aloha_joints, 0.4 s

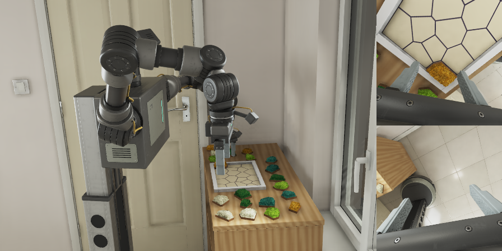R joints -18 144 17 105 -62 45 134, 447 -446 434, 0 0 -100, 0 -100 0, 110. L joints 94 79 -120 119 -66 -12 -100, 334 496 76, 1 0 -100, -73 -68 0, 73. Torso joints 760. Base. Camera 600 -1557 895, -21 93 -30, 98 20 -5
[1.635, 1.387, -2.090, 2.081, -1.158, -0.210, -1.742, 0.67, -0.315, 2.506, 0.290, 1.831, -1.090, 0.781, 2.331, 1.00, 0.760, 0.000, 0.000, 0.000]

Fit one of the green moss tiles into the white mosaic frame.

[1.593, 1.119, -2.010, 1.881, -1.164, -0.118, -1.363, 0.67, -0.314, 2.505, 0.289, 1.832, -1.090, 0.781, 2.331, 1.00, 0.760, 0.000, 0.000, 0.000]
